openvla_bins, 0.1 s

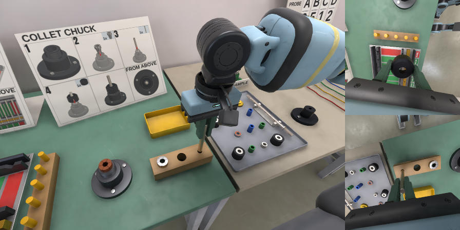R 77 42 406, 0 72 70, -94 24 -24, 11. L -367 101 253, 0 72 70, 20 68 -70, 52. Base. Camera 1233, 0 -72 -70

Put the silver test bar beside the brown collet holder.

128 130 130 128 128 128 0 128 128 128 128 128 128 99 128 128 128
